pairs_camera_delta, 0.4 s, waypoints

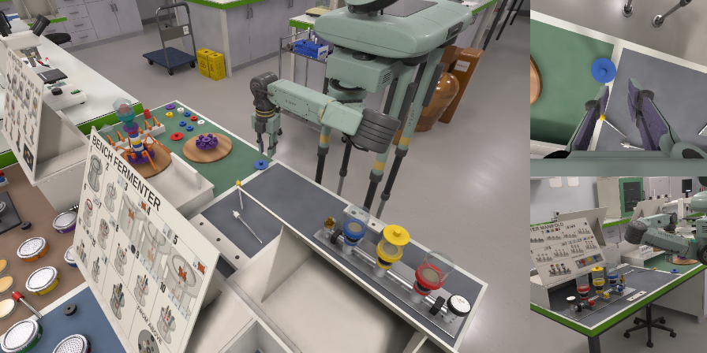R 5 -95 1056, 3 75 66, 87 31 -39, 31. Base. Camera 729, -2 -75 -66

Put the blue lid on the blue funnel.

position x=-21 y=+7 z=+47 rotation rx=+0.2 ry=-0.1 rz=+0.5
